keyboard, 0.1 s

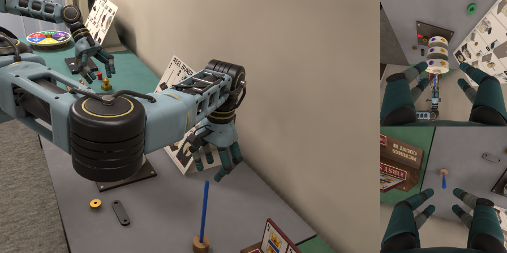R 79 497 617, 0 100 0, -74 0 67, 34, tips 19 -25 131, 19 25 131, -19 25 131, -19 -25 131. L -280 491 1085, 48 73 -48, 71 0 71, 58, tips 18 37 131, 19 -37 131, -19 -37 131, -19 37 131. Base. Camera 768, 3 53 85, 100 -5 0

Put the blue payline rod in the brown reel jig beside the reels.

R> a1 f8
